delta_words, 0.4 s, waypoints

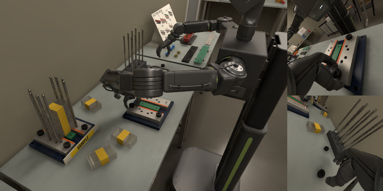R 144 603 1247, 0 100 0, -97 0 -25, 45, tips 13 11 105, 17 69 105, 3 69 105, -11 69 102, -23 71 91. L -55 638 749, -1 100 -1, -91 -1 -42, 39, tips 13 -14 104, 20 -65 105, 5 -65 105, -8 -34 55, -18 -33 50. Base. Camera 691, 0 61 79, 100 -1 0

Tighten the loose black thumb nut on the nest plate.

R up 1 near 1 ccw 1 open 1t500500500i500500500m500500500r500501500l500500500 L up 1 near 1 ccw 52 close 1t500500500i500500500m500499500r500500500l500500500 B500500499
